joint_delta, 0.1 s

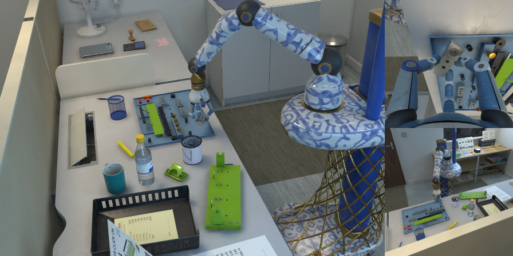R joints 34 54 -1 90 0 37 -3, 485 -288 84, -1 0 -100, 86 -51 -1, 27, tips 0 -27 147, 15 10 145, -16 11 145. Torso joints 594. Base. Camera 826 1358 1106, -15 -83 -54, -97 22 -6

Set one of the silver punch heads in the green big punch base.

R472443512547484511483485t500512496i498491498m500492499 B500500500
